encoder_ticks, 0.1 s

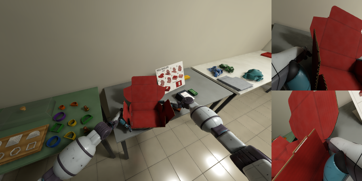R joints 42 41 -34 71 114 -71 -9, 636 -218 825, -53 74 -42, 84 51 -18, 119, tips 14 -10 151, 30 160 130, 6 161 132. L joints 14 36 -32 116 24 -34 76, 562 46 826, 15 -80 -59, -97 -22 5, 119, tips 22 45 129, 30 -159 131, 6 -161 132. Torso joints 532. Base. Head 0 42. Camera 157 0 1515, 74 0 -67, 0 -100 0
2524,2510,1656,2854,3346,1245,1942,119,14,-10,151,30,160,130,6,161,132,2212,2457,1689,3364,2318,1660,2912,119,22,45,129,30,-159,131,6,-161,132,532,0,0,2048,2047,2527

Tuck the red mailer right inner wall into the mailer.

2518,2511,1658,2860,3345,1252,1944,119,15,-9,151,30,159,131,6,161,132,2221,2454,1688,3356,2321,1659,2910,119,22,45,129,29,-160,130,6,-161,132,532,0,0,2048,2047,2527
